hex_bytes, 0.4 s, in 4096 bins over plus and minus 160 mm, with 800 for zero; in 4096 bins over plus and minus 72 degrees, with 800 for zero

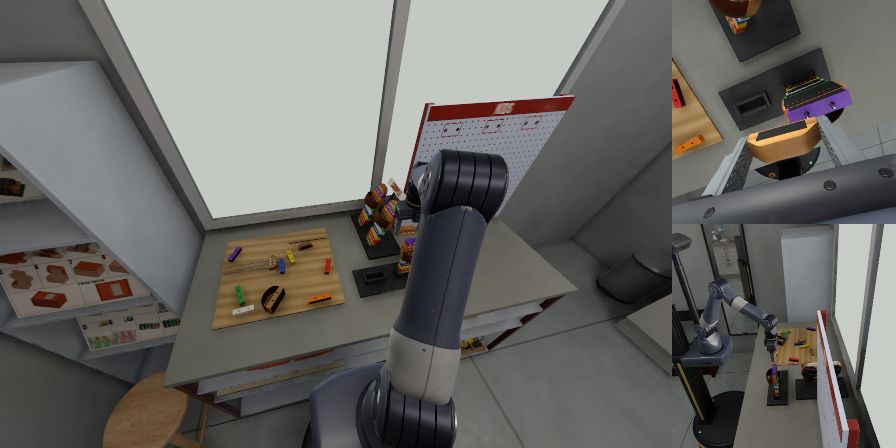R 255 558 566, 0 100 0, 99 0 11, 71. Base. Head -12 43. Camera 843, 0 68 73, 100 0 0

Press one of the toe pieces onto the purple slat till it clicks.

839A0D89E806801796748800800800800800
